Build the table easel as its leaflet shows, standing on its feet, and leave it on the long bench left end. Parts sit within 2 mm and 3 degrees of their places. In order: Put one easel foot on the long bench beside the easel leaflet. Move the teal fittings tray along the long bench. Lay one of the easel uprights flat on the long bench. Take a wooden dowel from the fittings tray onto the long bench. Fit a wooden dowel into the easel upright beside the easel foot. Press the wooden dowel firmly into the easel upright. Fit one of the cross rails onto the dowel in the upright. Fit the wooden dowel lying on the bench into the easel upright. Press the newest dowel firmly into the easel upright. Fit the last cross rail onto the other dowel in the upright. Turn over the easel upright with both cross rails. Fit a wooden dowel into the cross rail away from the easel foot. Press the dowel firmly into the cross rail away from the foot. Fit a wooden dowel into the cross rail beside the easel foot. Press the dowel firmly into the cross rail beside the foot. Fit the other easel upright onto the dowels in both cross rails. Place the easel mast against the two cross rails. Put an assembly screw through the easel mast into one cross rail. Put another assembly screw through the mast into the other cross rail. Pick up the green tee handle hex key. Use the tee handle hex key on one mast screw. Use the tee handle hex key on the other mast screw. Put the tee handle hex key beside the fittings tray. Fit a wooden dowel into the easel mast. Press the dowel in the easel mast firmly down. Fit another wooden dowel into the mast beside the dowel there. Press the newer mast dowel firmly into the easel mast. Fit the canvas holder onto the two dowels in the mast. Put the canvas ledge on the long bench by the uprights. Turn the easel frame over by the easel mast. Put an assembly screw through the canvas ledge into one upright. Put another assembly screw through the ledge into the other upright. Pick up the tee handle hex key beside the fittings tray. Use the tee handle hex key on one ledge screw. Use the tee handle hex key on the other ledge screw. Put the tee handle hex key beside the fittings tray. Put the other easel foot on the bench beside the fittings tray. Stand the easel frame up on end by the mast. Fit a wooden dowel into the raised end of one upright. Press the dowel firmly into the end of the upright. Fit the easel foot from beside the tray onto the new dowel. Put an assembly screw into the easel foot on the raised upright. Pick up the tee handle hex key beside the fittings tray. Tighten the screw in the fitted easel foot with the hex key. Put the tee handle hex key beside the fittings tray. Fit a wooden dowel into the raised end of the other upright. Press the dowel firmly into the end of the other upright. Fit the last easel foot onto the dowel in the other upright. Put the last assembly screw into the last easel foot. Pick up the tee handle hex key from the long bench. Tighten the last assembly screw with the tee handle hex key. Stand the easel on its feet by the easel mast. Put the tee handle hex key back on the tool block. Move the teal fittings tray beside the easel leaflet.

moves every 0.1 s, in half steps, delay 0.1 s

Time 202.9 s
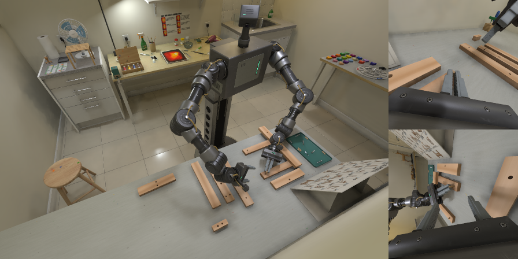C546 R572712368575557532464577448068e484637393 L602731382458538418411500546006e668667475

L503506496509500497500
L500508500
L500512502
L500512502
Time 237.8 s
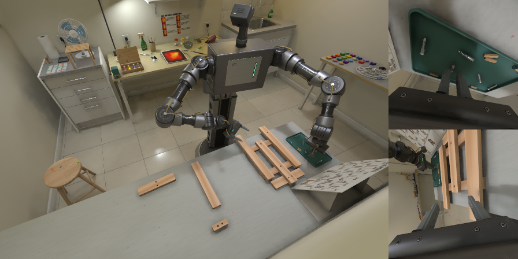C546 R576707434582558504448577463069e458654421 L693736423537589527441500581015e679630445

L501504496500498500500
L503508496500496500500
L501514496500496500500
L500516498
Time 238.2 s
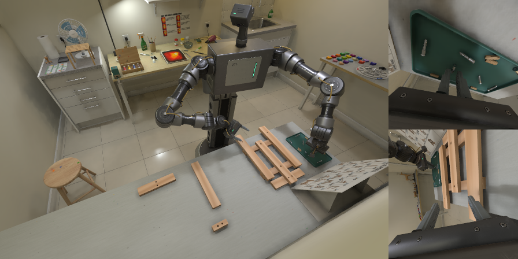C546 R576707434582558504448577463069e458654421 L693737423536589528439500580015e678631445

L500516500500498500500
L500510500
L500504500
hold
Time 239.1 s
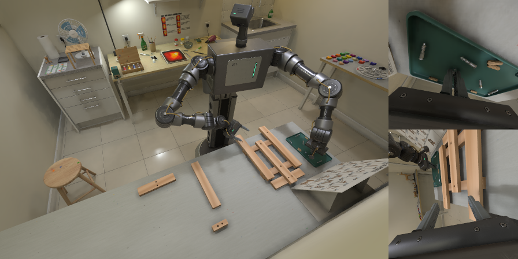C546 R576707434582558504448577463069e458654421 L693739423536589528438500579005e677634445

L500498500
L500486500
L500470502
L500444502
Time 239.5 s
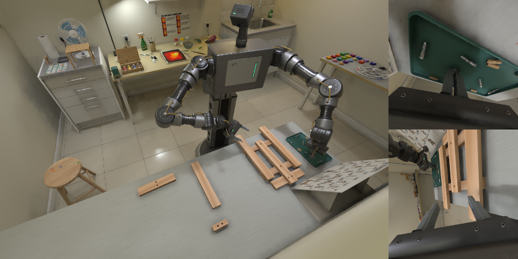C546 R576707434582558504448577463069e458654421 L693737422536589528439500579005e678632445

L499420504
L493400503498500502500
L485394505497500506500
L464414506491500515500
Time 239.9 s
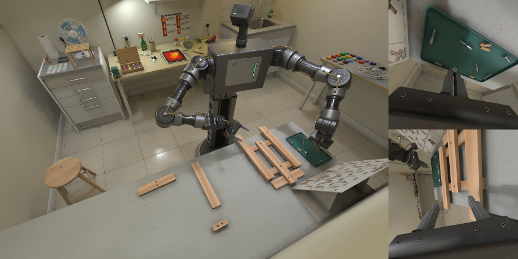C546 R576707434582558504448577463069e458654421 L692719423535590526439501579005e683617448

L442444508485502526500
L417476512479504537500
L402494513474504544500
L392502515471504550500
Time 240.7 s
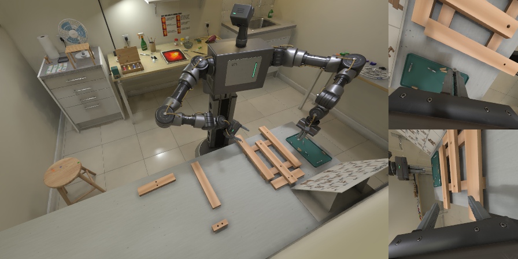C546 R576707434582558504448577463069e458654421 L658712428486599494445497583005e705613468

L387496516469504549500e543552556
L386494514469504549500
L386492514469506551500
L387492516469506551500
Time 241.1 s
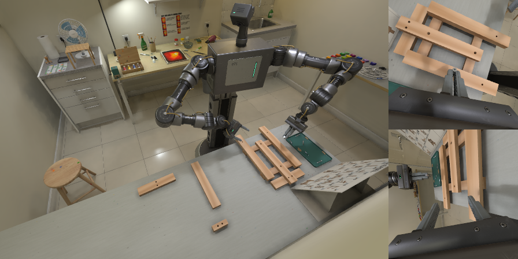C546 R576707434582558504448577463069e458654422 L633710431452583474449497586005e714627481

L393492520469506549500
L403494519472504546500
L416504515475502540500e494584521
L439538511481502529500
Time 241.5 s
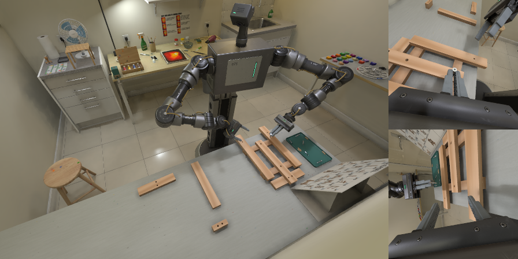C546 R576707434582558504448577463069e458654422 L614709435429559462452499588005e715643487

L460570509488502520500
L481576507494500511500
L493564505
L500544502
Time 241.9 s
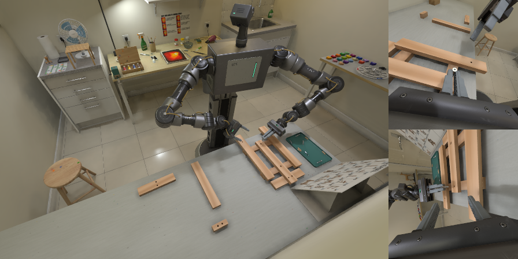C546 R576707434582558504448577463069e458654421 L609722436423550459453500588005e712656488

L500528500
hold
hold
hold
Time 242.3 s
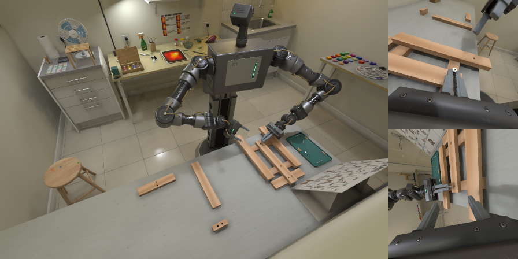C546 R576707434582558504448577463069e458654421 L608725436424550459453500588005e711659488

L502504500
L502508500500500498500
L502512500
L500512498
L500514500
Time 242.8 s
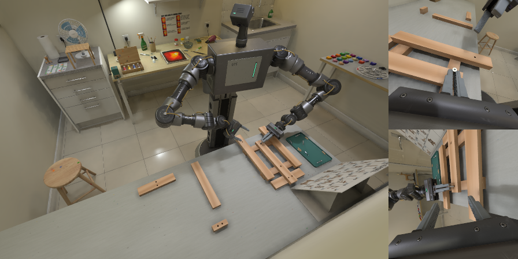C546 R576707434582558504448577463069e458654421 L609726436424551459453500588005e710659488

L500514500
L500510500
L500506500
hold
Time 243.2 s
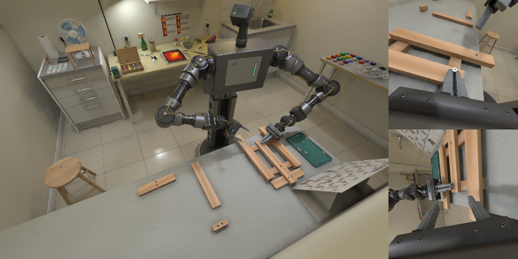C546 R576707434582558504448577463069e458654421 L609729435424551459453500588005e710661488

hold
hold
L500500500500500500514
L500500500500500500511
hold
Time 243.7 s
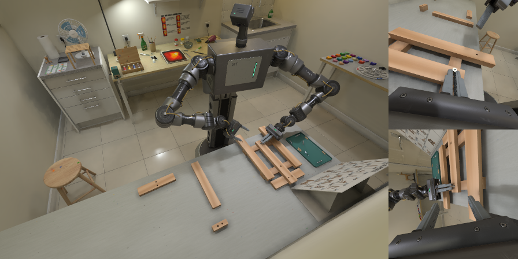C546 R576707434582558504448577463069e458654421 L609729435424551459453500588015e710661488

hold
R507500493500504500500 L500494500
R518500481500510500500 L500484500
R538498456500524498500 L502470500502500500500
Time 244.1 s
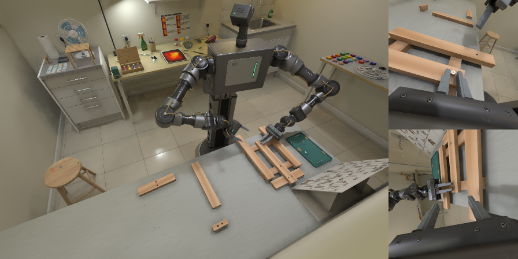C546 R577707433582558503447577463069e459655421 L609729435424551459453500588016e710660488

R560498427502540498500e557514476 L504458501506496501500e511468494
R575496408502550500500 L511458498516488503500e514464499
R581494399500554500500 L524468492531474508500e515468505
R569496409500550500500 L536486490547460512500e514476511
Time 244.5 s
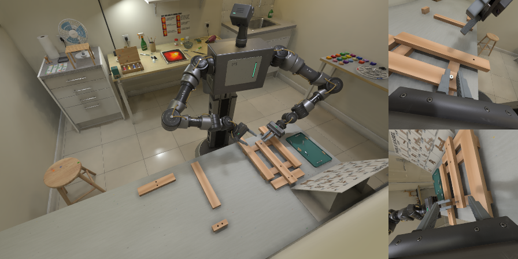C546 R587707421581557485441577477069e469657417 L610722435425552459450496586016e712655488

R551498432500538500500 L546498490558448516500e512476510
R527498460498524500500 L548506490562442519500e512478510
R509498481498512500500 L549506488561436521500e510480510
L549506488559434521500
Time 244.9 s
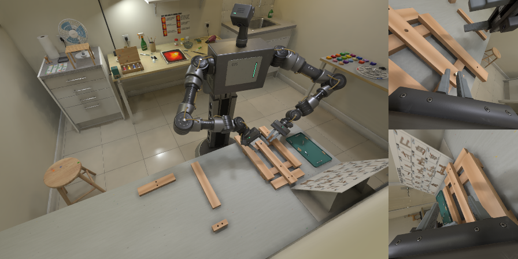C546 R598707407574557464437577494069e483659413 L619721433434561456426458552016e715650491

R498500498 L549506488557434520500
L553506489555432522500
L553506489553430524500
L551506489551428523500
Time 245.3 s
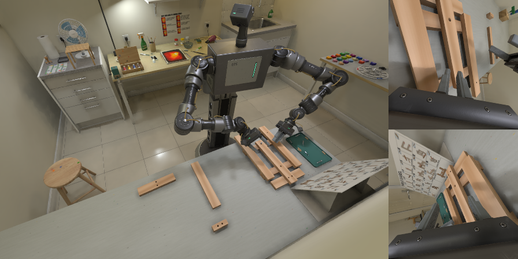C546 R598707406573557463437577494069e483659413 L629722431445570453423436495016e717646493

L551506487547426523500e504480499
L551506489545424522500
L553508489542422524500
L553506487539422523500
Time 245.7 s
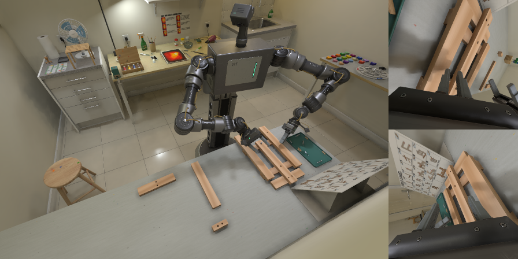C546 R598707406573557463437577494069e483659413 L638723429456576452446435447016e718644493

L551506489535422522500
L551504489532418524500
L552504491530416524500e501486494
L552504491526416525500e497486491
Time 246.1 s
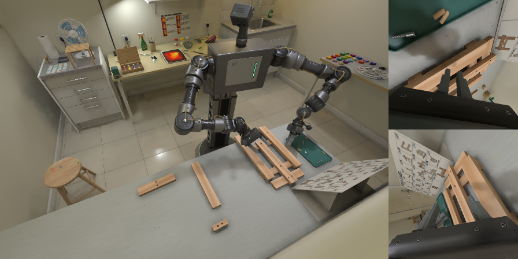C546 R598707406573557463437577494069e483659413 L650725427471582451502450414016e718641493

L553504489524416525500
L553506489520416524500
L553504489518414524500
L552506491514412525500
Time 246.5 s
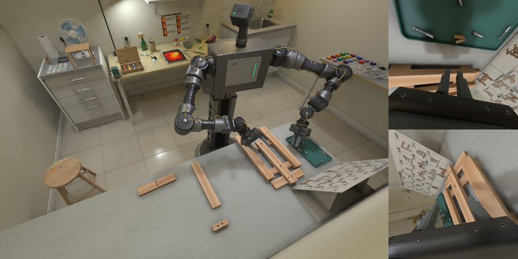C546 R598707406573557463437577494069e483659413 L661725425485586452558468425016e718640492

L552504491512414522500e496496489
L552506491508412522500e495496485
L551504489504412523500e494498487
L548506490502414523500e496502489
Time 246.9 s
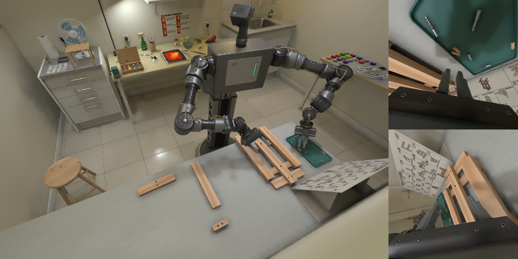C546 R598707406573557463437577494069e483659413 L670726423498588453591483463016e718639491

L548504492500422520500e494504491
L540516495497434516500e494508491
L529534495498452510500
L517542497499472506500
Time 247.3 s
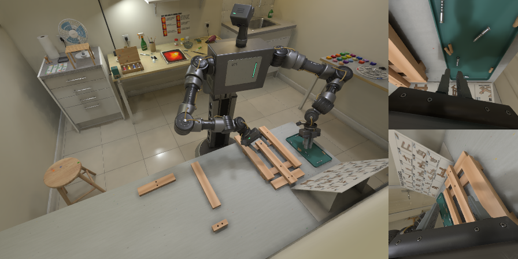C546 R598706406573557463437577494069e483659413 L680729421511589456598498520016e716641488

R500500500 L509536497500488502500
L502524500
hold
L498504502
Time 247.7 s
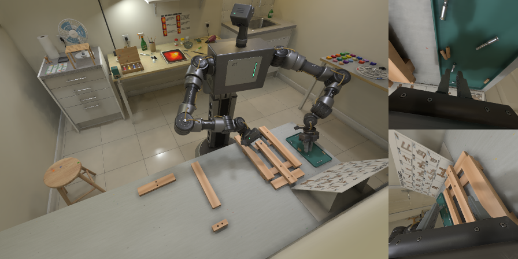C546 R598707406573557463437577494069e483659413 L681735421514589457596499529016e715644488

hold
L500500500
hold
L500502498500498500500
L501508496
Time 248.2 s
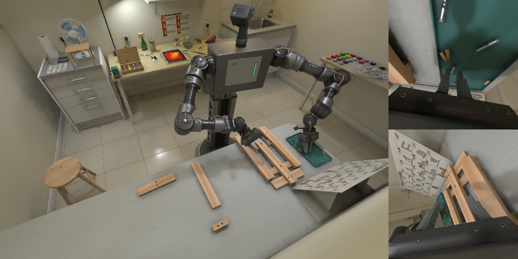C546 R598707406573557463437577494069e483659413 L681736421514589457596499528016e715645488

L501514494
L501516494
L500516498
L500512500
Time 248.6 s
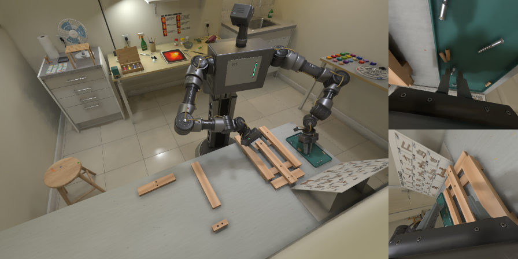C546 R598707406573557463437577494069e483659413 L681738420514589457596499529016e714646487

hold
hold
hold
L500500502500500502484
hold
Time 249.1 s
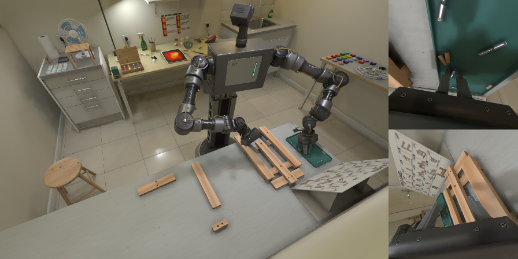C546 R598706406573557463437577494069e483659413 L681739420514589457596499529016e714647487

hold
hold
L500492500
L498480500
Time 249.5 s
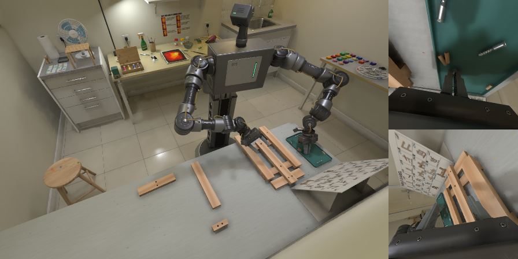C546 R598706406573557463437577494069e483659413 L681739420513589457596500529005e715647488

L496466499500504498500
L492456499501514496500
L485458493502534490500
L474472485502558486500e503478496
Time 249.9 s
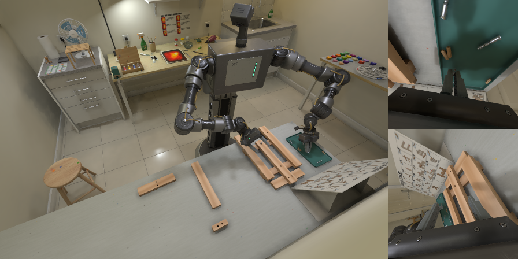C546 R598707406573557463437577494069e483659413 L681734420513589456597499525005e715644488

L465486480501576482500e501482494
L461492479500584480500
L461492479496586477500
L461492479494588477500
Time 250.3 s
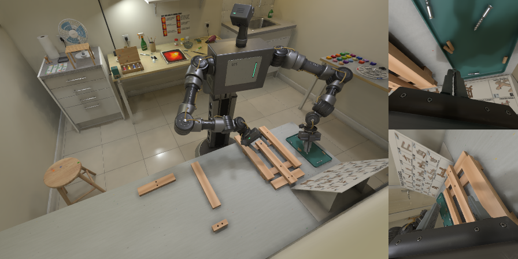C546 R598707406573557463437577494069e483659413 L675730416502589454597487479005e716640487

L461492479490588476500
L459492478488588478500e496490489
L459492478484586477500
L461490479480586476500
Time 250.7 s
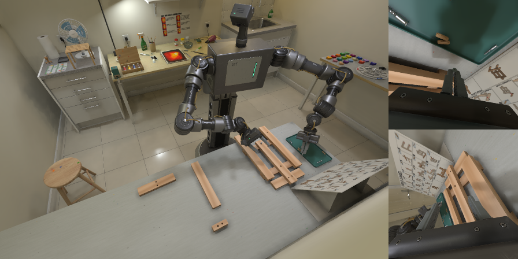C546 R598706406573557463437577494069e483659413 L666728412485587452559469426005e715639485

L461490481478586476500
L459490480474584475500
L459492480470582474500e491496482
L459492480468582476500e491494482
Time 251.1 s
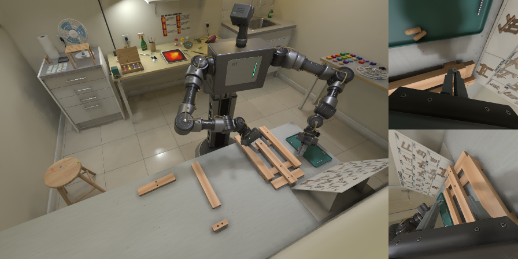C546 R598706406573557463437577494069e483659413 L659726408473583451511452413005e714639483

L463490479466580476500e491494482
L463490481464578475500e491498484
L461490481460578475500e489500482
L461490479456576476500e487500479
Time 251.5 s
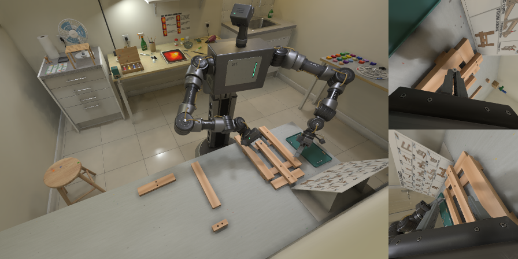C546 R598706406573557463437577494069e483659413 L650725403458577452451436440005e712638479

L461490479453574477500e486498477
L461490481451572477500e485502479
L461490481449572477500e484502477
L460492483445570478500e483508479
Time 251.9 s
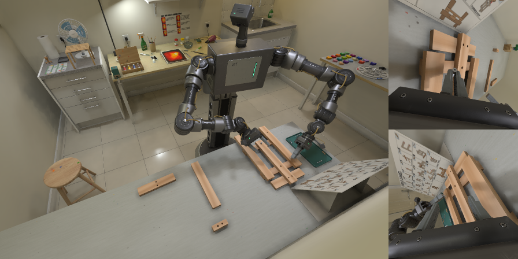C546 R598706406573557463437577494069e483659413 L642723399446569453423436495005e709638474

L462490483443568478500e482504476
L460488483441564479500e482506478
L463486481439562479500e480506476
L463488481436560481500e478504474
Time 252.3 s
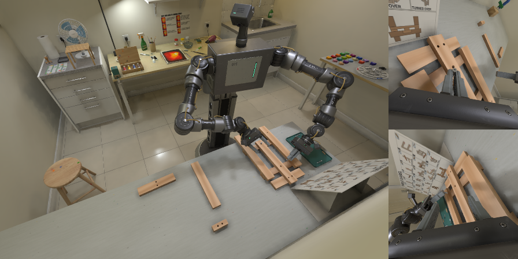C546 R598706406573557463437577494069e483659413 L635721395434560455426458552005e705639469

L464494483440554483500e478516478
L470502485448544487500e482528487
L477514490461532489500e483532491
L487526494477518494500
